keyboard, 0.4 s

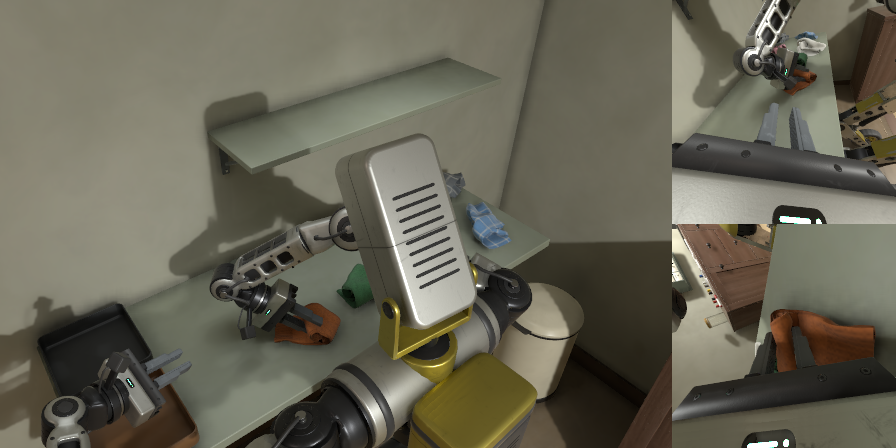R -50 880 808, 83 56 -4, -56 83 3, 24. L -277 776 625, 59 28 76, 65 40 -64, 17. Base. Camera 917, 0 60 80, 100 0 0

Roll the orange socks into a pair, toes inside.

R> a13 r12 j3 z3
